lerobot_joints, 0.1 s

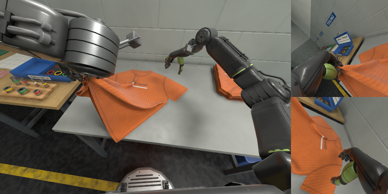R joints 80 36 -60 69 83 -73 -16, 628 -196 971, 0 1 -100, 72 69 1, 73, tips 15 3 125, 21 91 126, 4 90 125, -12 91 122, -27 92 108. L joints 150 23 -116 129 91 -102 130, 393 166 1113, 29 25 -92, -68 -63 -38, 0, tips 12 -46 121, 22 -55 126, 2 -56 126, -12 -49 122, -28 -51 109. Torso joints 356. Base. Head -3 48. Camera 102 -5 1323, 67 -3 -74, -5 -100 0
{"right_j1.pos": 80.1, "right_j2.pos": 36.1, "right_j3.pos": -60.2, "right_j4.pos": 68.7, "right_j5.pos": 83.2, "right_j6.pos": -72.8, "right_j7.pos": -15.9, "right_grip.pos": 76, "right_thumb_x.pos": 15.0, "right_thumb_y.pos": 3.0, "right_thumb_z.pos": 124.8, "right_index_x.pos": 21.0, "right_index_y.pos": 90.7, "right_index_z.pos": 125.6, "right_middle_x.pos": 4.1, "right_middle_y.pos": 90.5, "right_middle_z.pos": 125.3, "right_ring_x.pos": -12.4, "right_ring_y.pos": 91.3, "right_ring_z.pos": 121.7, "right_little_x.pos": -27.1, "right_little_y.pos": 92.2, "right_little_z.pos": 108.0, "left_j1.pos": 150.0, "left_j2.pos": 23.1, "left_j3.pos": -116.2, "left_j4.pos": 129.1, "left_j5.pos": 90.6, "left_j6.pos": -101.6, "left_j7.pos": 130.3, "left_grip.pos": 0, "left_thumb_x.pos": 11.6, "left_thumb_y.pos": -46.5, "left_thumb_z.pos": 121.3, "left_index_x.pos": 22.1, "left_index_y.pos": -55.1, "left_index_z.pos": 125.6, "left_middle_x.pos": 1.6, "left_middle_y.pos": -55.8, "left_middle_z.pos": 125.8, "left_ring_x.pos": -12.4, "left_ring_y.pos": -49.0, "left_ring_z.pos": 122.0, "left_little_x.pos": -27.6, "left_little_y.pos": -50.9, "left_little_z.pos": 109.1, "t1.pos": 355.7, "forward.pos": 0.0, "left.pos": 0.0, "turn_left.pos": 0.0, "pan.pos": -3.0, "tilt.pos": 48.0}

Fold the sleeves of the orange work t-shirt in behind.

{"right_j1.pos": 80.3, "right_j2.pos": 36.0, "right_j3.pos": -59.8, "right_j4.pos": 66.9, "right_j5.pos": 83.9, "right_j6.pos": -73.4, "right_j7.pos": -18.1, "right_grip.pos": 76, "right_thumb_x.pos": 15.1, "right_thumb_y.pos": 2.6, "right_thumb_z.pos": 124.9, "right_index_x.pos": 21.0, "right_index_y.pos": 90.9, "right_index_z.pos": 125.6, "right_middle_x.pos": 4.0, "right_middle_y.pos": 90.6, "right_middle_z.pos": 125.3, "right_ring_x.pos": -12.5, "right_ring_y.pos": 91.4, "right_ring_z.pos": 121.7, "right_little_x.pos": -27.0, "right_little_y.pos": 92.2, "right_little_z.pos": 108.0, "left_j1.pos": 151.4, "left_j2.pos": 23.6, "left_j3.pos": -115.4, "left_j4.pos": 128.9, "left_j5.pos": 89.8, "left_j6.pos": -102.2, "left_j7.pos": 127.4, "left_grip.pos": 0, "left_thumb_x.pos": 19.5, "left_thumb_y.pos": -75.9, "left_thumb_z.pos": 104.1, "left_index_x.pos": 19.4, "left_index_y.pos": -34.4, "left_index_z.pos": 116.1, "left_middle_x.pos": 4.2, "left_middle_y.pos": -43.7, "left_middle_z.pos": 119.9, "left_ring_x.pos": -12.3, "left_ring_y.pos": -49.6, "left_ring_z.pos": 121.9, "left_little_x.pos": -27.5, "left_little_y.pos": -50.9, "left_little_z.pos": 109.1, "t1.pos": 355.7, "forward.pos": 0.0, "left.pos": 0.0, "turn_left.pos": 0.0, "pan.pos": -3.0, "tilt.pos": 48.0}
